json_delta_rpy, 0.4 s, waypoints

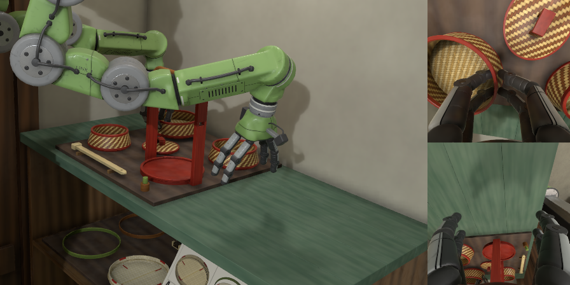R 427 -391 929, 2 21 -98, -100 9 0, 126, tips 18 -74 147, 18 74 147, -18 74 147, -18 -74 147. L 602 157 859, 11 0 -99, -99 0 -11, 0, tips 19 5 146, 18 -11 147, -18 -12 146, -18 5 145. Base. Camera -482 -1199 1405, 67 67 -33, 73 -68 8

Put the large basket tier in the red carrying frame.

{"right": {"position": {"x": 0.1, "y": -0.6, "z": -0.3}, "rotation": {"roll": 0.2, "pitch": -0.1, "yaw": 0.0}, "index": {"index_x": 0.0, "index_y": -0.1, "index_z": 0.0}}, "left": {"position": {"x": -0.7, "y": 0.4, "z": 45.5}, "rotation": {"roll": -0.3, "pitch": -0.3, "yaw": 0.0}, "thumb": {"thumb_x": -0.1, "thumb_y": -14.2, "thumb_z": -7.8}, "index": {"index_x": 0.0, "index_y": 24.4, "index_z": -12.6}, "middle": {"middle_x": 0.0, "middle_y": 20.6, "middle_z": -10.8}, "ring": {"ring_x": 0.0, "ring_y": -20.0, "ring_z": -11.7}}, "base": {"forward": -0.3, "left": 0.1, "turn_left": 0.0}}
